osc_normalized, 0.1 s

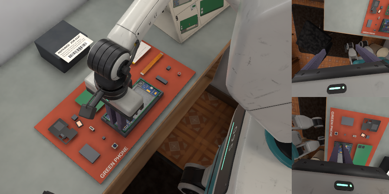R 400 -40 55, 0 0 -100, 96 -28 0, 15. L 352 284 235, 0 0 -100, 0 -100 0, 128. Camera 229 229 709, 17 -48 -86, -93 -37 2

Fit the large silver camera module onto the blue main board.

[-0.019, 0.095, -0.020, 0.000, -0.005, 0.001, 0.67, 0.000, 0.000, 0.000, 0.000, 0.000, 0.000, -1.00]
